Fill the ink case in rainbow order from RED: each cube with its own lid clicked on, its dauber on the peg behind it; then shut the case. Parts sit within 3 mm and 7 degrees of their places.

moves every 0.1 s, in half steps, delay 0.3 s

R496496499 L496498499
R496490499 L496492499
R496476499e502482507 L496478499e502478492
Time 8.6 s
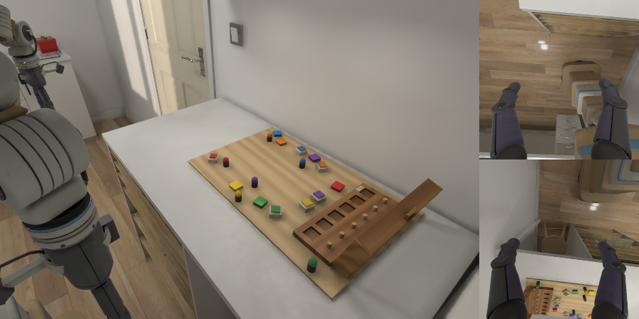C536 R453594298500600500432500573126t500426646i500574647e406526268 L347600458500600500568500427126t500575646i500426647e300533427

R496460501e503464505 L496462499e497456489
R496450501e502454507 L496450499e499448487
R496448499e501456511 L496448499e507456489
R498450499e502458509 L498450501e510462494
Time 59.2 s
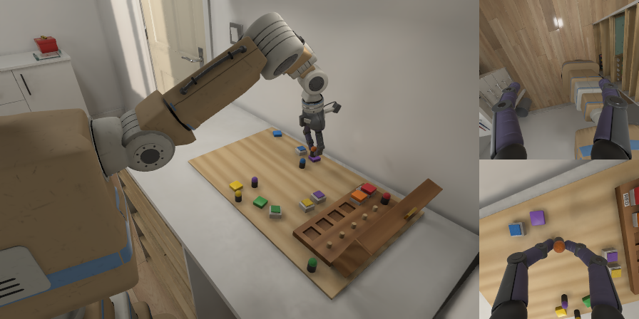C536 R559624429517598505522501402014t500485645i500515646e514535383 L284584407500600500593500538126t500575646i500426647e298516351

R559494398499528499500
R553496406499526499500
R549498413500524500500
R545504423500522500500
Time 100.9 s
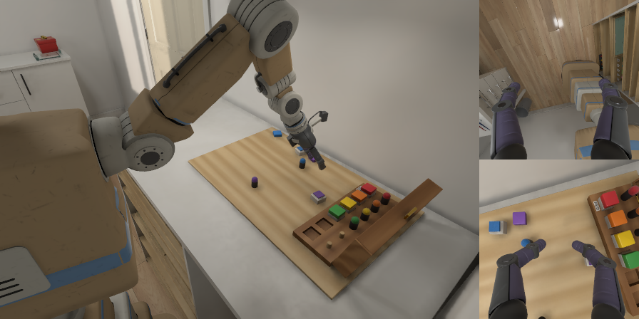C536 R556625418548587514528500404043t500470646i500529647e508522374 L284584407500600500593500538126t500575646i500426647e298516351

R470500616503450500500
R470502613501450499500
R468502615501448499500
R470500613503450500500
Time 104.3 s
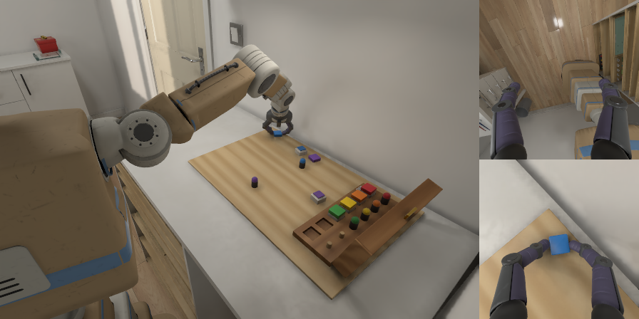C536 R538640489507587550599500486031t500477646i500524647e507554408 L284584407500600500593500538126t500575646i500426647e298516351

R500436460501540499500i500491497
R504446445501546499500t500510497i500488496
R508462435499550499500t500512496i500485495
R512484431497558500500t500513496i500482494
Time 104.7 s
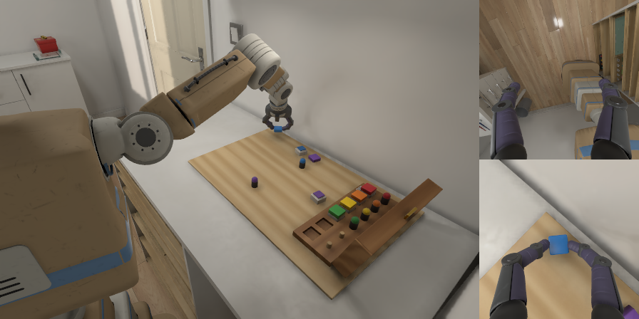C536 R538633487514586548596500473028t500477646i500521646e507548406 L284584407500600500593500538126t500575646i500426647e298516351

R512498428499562499500t500514495i500480493
R514500424499564499500t500516495i500478492
R514494421499566499500t500516494i500477491
R512494431497560500500
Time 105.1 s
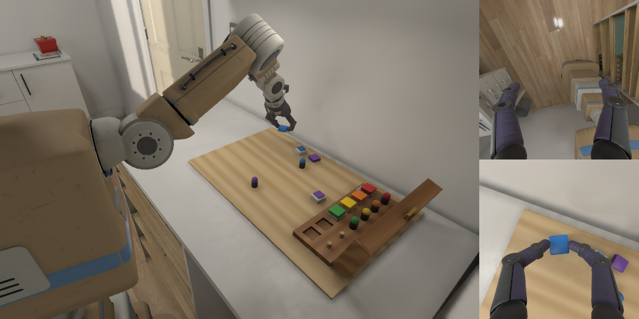C536 R540627474532586539578500438027t500478646i500521646e507537399 L284584407500600500593500538126t500575646i500426647e298516351

R511498443497552500500
R510506462497542500500
R510512479499530499500
R506508491499516499500t500511496i500484495
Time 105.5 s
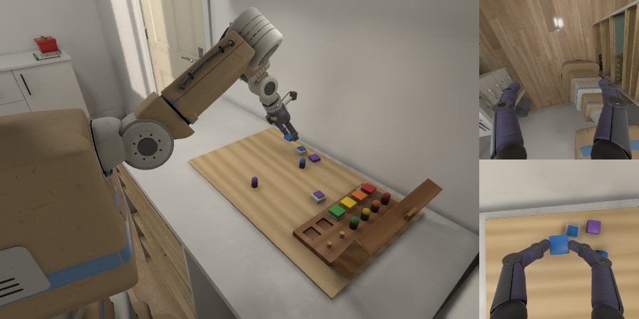C536 R543627460545586523547499412027t500478646i500521646e506535398 L284584407500600500593500538126t500575646i500426647e298516351

Rt500507498i500490498
hold
Ri500489497
hold
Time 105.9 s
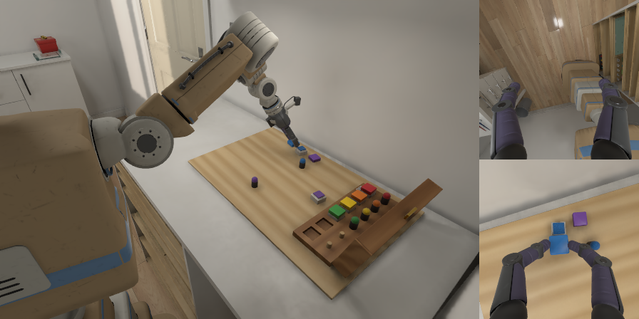C536 R546630455549586511525498403027t500478646i500521646e505537402 L284584407500600500593500537126t500575646i500426647e298516351

hold
R499496499
R500496500
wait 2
R499498496
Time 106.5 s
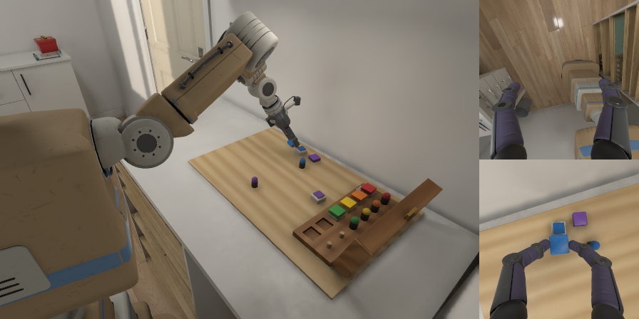C536 R545629455549586511526498403028t500478646i500522647e505537402 L284584407500600500593500538126t500575646i500426647e298516351

hold
R504498499t500512496i500480493
R516500501500502500500t500520492i500470487
R525502503500504500500t500522491i500468485
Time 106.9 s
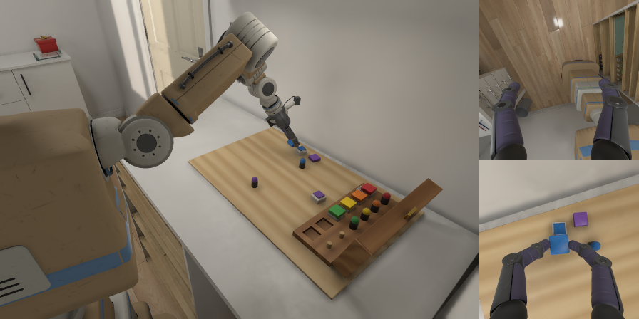C536 R546630455549586511526498403028t500478646i500522647e505537402 L284584407500600500593500538126t500575646i500426647e298516351

R533504504500506500500t500523490i500468485
R528504503500506500500
R520502503
R511504500503502500500
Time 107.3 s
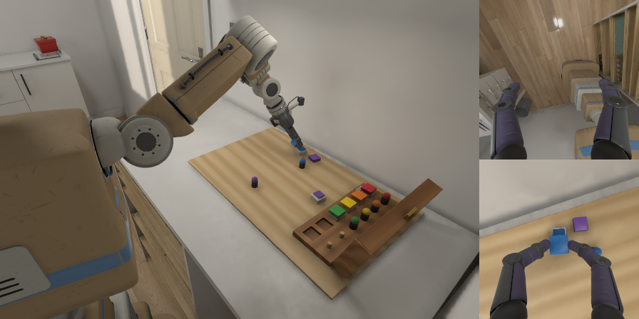C536 R550631456549587510524497403026t500478646i500521646e505539404 L284584407500600500593500538126t500575646i500426647e298516351

R504508499
R500510497
R499508496
R499508496
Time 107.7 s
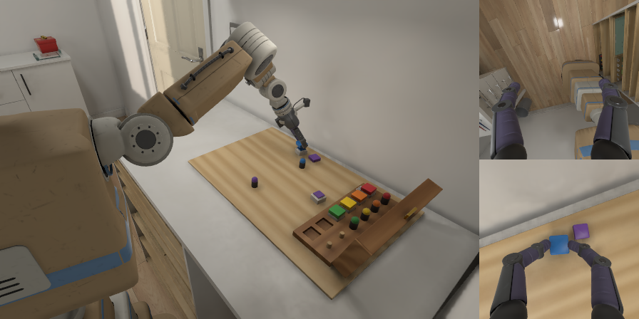C536 R554633457549587509521498402026t500479645i500521646e505542406 L284584407500600500593500537126t500575646i500426647e298516351

R499510496
R497508497
R497506497
R499506496t500524489i500464482
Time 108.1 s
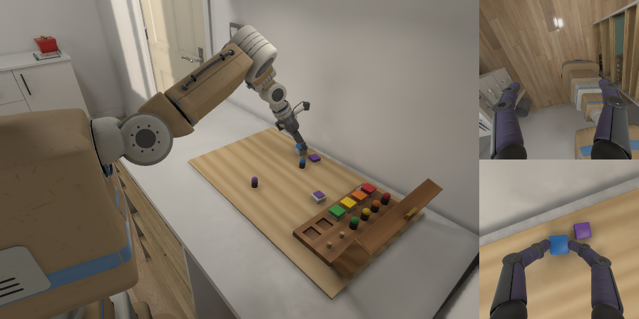C536 R554635457549587509521498402026t500479645i500521646e505544406 L284584407500600500593500538126t500575646i500426647e298516351

R500510497t500528486i500459477
R500512497t500532483i500454471
R499514496t500536480i500449465
R499518496t500538477i500445459
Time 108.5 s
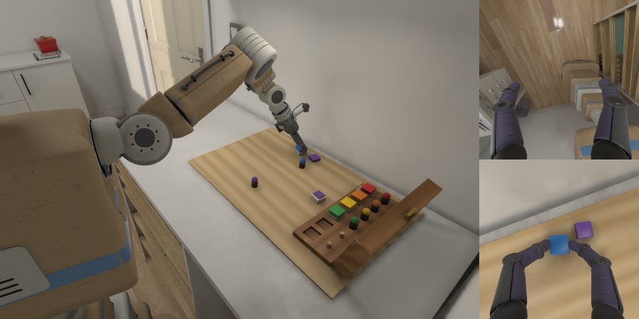C536 R554637457550586509521499402025t500479645i500521646e505545407 L284584407500600500593500537126t500575646i500426647e298516351

R500518494t500541473i500442452
R500522494t500541473
R500526494
Ri500442453
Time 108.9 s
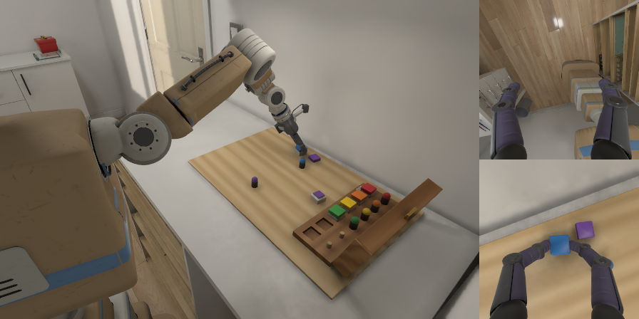C536 R554637457550586509521499402025t500481644i500522646e505546407 L284584407500600500593500538126t500575646i500426647e298516351

hold
hold
R499502493t500536478i500446460
R500482492t500532483i500450468
R501470493499504501500t500529486i500454473
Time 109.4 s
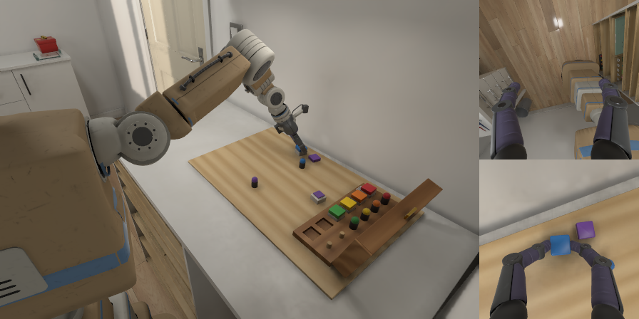C536 R554638457551586510521499402024t500481644i500522646e505546408 L284584407500600500593500538126t500575646i500426647e298516351

R499460493500512500500t500524490i500461480
R494454486501528501500t500519493i500469486
R496452473501542501500t500513496i500478492
R498454453501554501500t500511496i500482494
